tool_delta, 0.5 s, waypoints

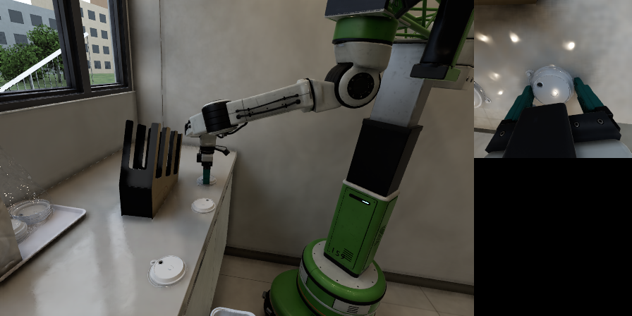R -100 494 975, 1 100 -8, -13 8 99, 83. Camera 512, 3 37 93, 100 -9 0

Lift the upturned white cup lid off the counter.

R499499467503500510498
